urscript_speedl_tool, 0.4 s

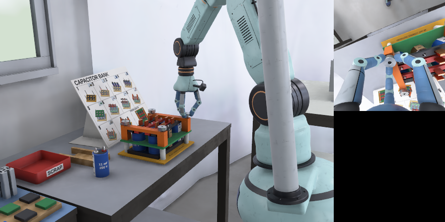R 66 361 1291, -1 100 0, -99 -1 -17, 23, tips 0 -18 147, 17 11 146, -17 9 146. Base. Camera 493, -1 26 97, 100 2 0

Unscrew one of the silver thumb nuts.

speedl(in_tool([0.000, -0.001, -0.001, 0.01, 0.00, -2.23]), a=5)
rq_move(240)
set_thumb([0.000, 0.000, 0.000])
set_index([0.000, 0.000, 0.000])
set_middle([0.000, 0.000, 0.000])
set_base([0.000, 0.000, 0.000])
